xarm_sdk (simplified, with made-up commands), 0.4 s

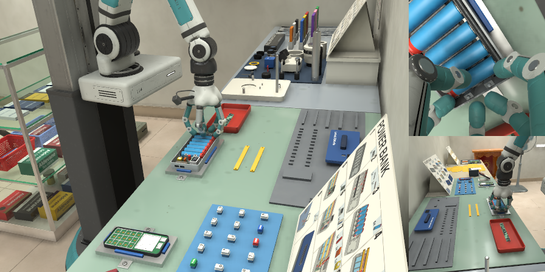R 388 -30 803, 2 -11 -99, -17 98 -11, 22, tips 0 -23 142, 35 -7 147, 10 13 140, -10 14 140, -34 -7 146. Base. Camera 972 -1015 1343, -46 77 -44, 87 48 -7
arm.set_servo_cartesian([388.3, -30.4, 802.9, -173.9, 0.0, -169.9])
arm.set_gripper_position(117)
arm.move_thumb(0.0, -22.9, 141.8)
arm.move_index(35.4, -7.4, 146.5)
arm.move_middle(9.5, 13.1, 139.8)
arm.move_ring(-10.1, 14.3, 140.0)
arm.move_little(-34.1, -7.3, 146.5)
base.move(0.0, 0.0, 0.0)

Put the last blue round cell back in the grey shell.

arm.set_servo_cartesian([387.6, -29.4, 800.2, -174.0, -0.1, -169.9])
arm.set_gripper_position(355)
arm.move_thumb(0.0, -40.9, 146.9)
arm.move_index(40.4, -14.3, 146.4)
arm.move_middle(24.5, 33.1, 146.8)
arm.move_ring(-23.2, 32.7, 146.3)
arm.move_little(-41.6, -15.2, 146.7)
base.move(-0.1, 0.1, 0.0)
